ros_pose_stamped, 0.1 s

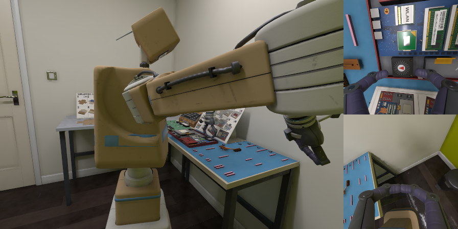R 489 -319 213, 62 16 -77, -15 -93 -32, 0, tips 0 -6 129, 0 4 129. L 503 375 32, 5 -12 -99, -25 96 -13, 54, tips 0 37 133, 0 -33 132. Base. Camera 19 -654 400, 18 97 -19, 98 -18 4
right_pose: {position: {x: 0.4891, y: -0.3187, z: 0.2129}, orientation: {x: -0.931, y: 0.126, z: -0.317, w: 0.129}}
right_gripper: {position: 0.0000}
right_thumb: {thumb_x: 0.0000, thumb_y: -0.0058, thumb_z: 0.1288}
right_index: {index_x: 0.0000, index_y: 0.0043, index_z: 0.1294}
left_pose: {position: {x: 0.5027, y: 0.3747, z: 0.0325}, orientation: {x: -0.128, y: 0.990, z: -0.064, w: 0.015}}
left_gripper: {position: 0.0537}
left_thumb: {thumb_x: 0.0000, thumb_y: 0.0373, thumb_z: 0.1327}
left_index: {index_x: 0.0000, index_y: -0.0330, index_z: 0.1317}
base: {forward: 0.0000, left: 0.0000, turn_left: 0.000}

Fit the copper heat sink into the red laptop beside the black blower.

right_pose: {position: {x: 0.4890, y: -0.3188, z: 0.2129}, orientation: {x: -0.931, y: 0.126, z: -0.317, w: 0.129}}
right_thumb: {thumb_x: 0.0000, thumb_y: 0.0099, thumb_z: 0.1171}
right_index: {index_x: 0.0000, index_y: -0.0199, index_z: 0.1093}
left_pose: {position: {x: 0.5024, y: 0.3738, z: 0.0402}, orientation: {x: -0.128, y: 0.990, z: -0.064, w: 0.014}}
left_gripper: {position: 0.0540}
left_thumb: {thumb_x: 0.0000, thumb_y: 0.0353, thumb_z: 0.1347}
left_index: {index_x: 0.0000, index_y: -0.0360, index_z: 0.1357}
base: {forward: 0.0000, left: -0.0003, turn_left: 0.000}
